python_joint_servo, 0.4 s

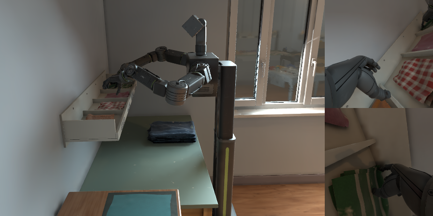R joints 102 48 -118 86 44 -56 48, 663 -359 360, 14 -49 -86, 99 7 12, 21, tips 14 29 105, 24 92 102, 5 33 54, -8 31 49, -19 32 46. L joints 74 67 -63 118 61 -48 33, 563 205 477, 38 -18 -91, -82 39 -42, 60, tips 12 -3 104, 18 -76 105, 3 -76 105, -11 -76 102, -22 -74 92. Torso joints 857. Base. Camera 251 1741 867, 2 -95 -31, -100 -2 -2
right.servo_j([1.788, 0.842, -2.057, 1.494, 0.774, -0.974, 0.829])
right.gripper.move(0.021)
right.move_thumb(0.014, 0.029, 0.105)
right.move_index(0.024, 0.092, 0.102)
right.move_middle(0.005, 0.033, 0.054)
right.move_ring(-0.008, 0.031, 0.049)
right.move_little(-0.019, 0.032, 0.046)
left.servo_j([1.293, 1.168, -1.106, 2.057, 1.058, -0.832, 0.570])
left.gripper.move(0.060)
left.move_thumb(0.012, -0.003, 0.104)
left.move_index(0.018, -0.076, 0.105)
left.move_middle(0.003, -0.076, 0.105)
left.move_ring(-0.011, -0.076, 0.102)
left.move_little(-0.022, -0.074, 0.092)
torso.move(0.857)
base.move(0.000, 0.000, 0.000)

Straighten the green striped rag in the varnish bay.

right.servo_j([1.782, 0.841, -2.057, 1.492, 0.769, -0.971, 0.833])
right.move_thumb(0.013, 0.028, 0.105)
right.move_index(0.024, 0.092, 0.101)
right.move_little(-0.018, 0.031, 0.046)
left.move_little(-0.024, -0.077, 0.091)
